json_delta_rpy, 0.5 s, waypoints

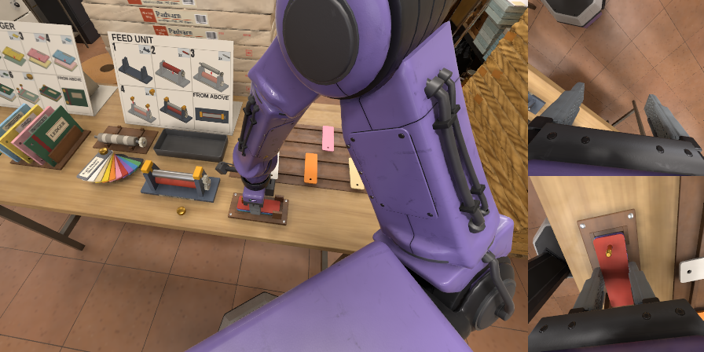R 388 -150 35, 1 0 -100, 81 -58 0, 39. L 371 416 253, 0 0 -100, 0 100 0, 94. Base. Head -27 56. Camera 113 -32 617, 50 -25 -83, -45 -89 0

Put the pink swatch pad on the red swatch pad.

{"right": {"position": {"x": 0.2, "y": 0.1, "z": 9.8}, "grip": 0.57}, "left": {"position": {"x": 0.1, "y": 0.1, "z": -0.1}}, "base": {"forward": 0.1, "left": 0.0, "turn_left": 0.0}, "head": {"pan": 0.2, "tilt": 0.0}}
